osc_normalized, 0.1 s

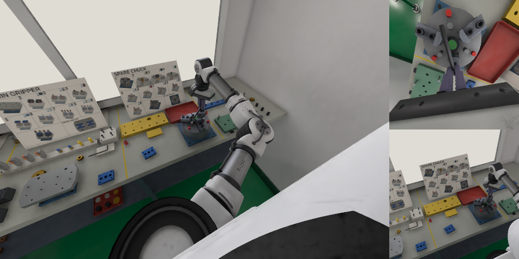R 749 -322 1006, 0 0 -100, 80 60 0, 7. Base. Head -26 49. Camera 241 -34 1473, 60 -29 -75, -44 -90 0

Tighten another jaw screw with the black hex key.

[0.002, -0.003, 0.000, 0.000, -0.002, 0.134, 1.00, 0.000, 0.000, 0.000, 0.000, 0.000]
